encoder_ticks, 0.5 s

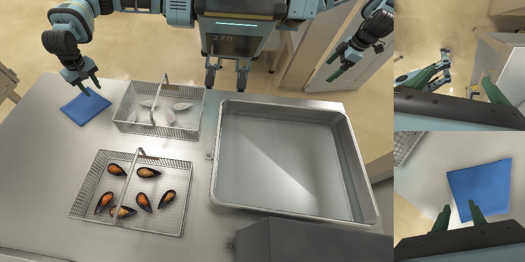R joints -24 111 55 79 102 -90 -55, 509 -546 950, 0 0 -100, 88 -48 0, 43. L joints 76 121 -43 135 -58 77 -82, 265 419 955, -4 -21 -98, 98 -19 0, 110. Torso joints 351. Camera 987 -37 1514, -52 -9 -85, -15 99 -1
1776,3314,2670,2949,3212,1020,1424,43,2914,3427,1554,3587,1389,2922,1113,110,351

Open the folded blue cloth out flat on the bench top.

1737,3307,2650,2964,3207,1081,1429,43,2914,3426,1555,3587,1389,2923,1114,110,351
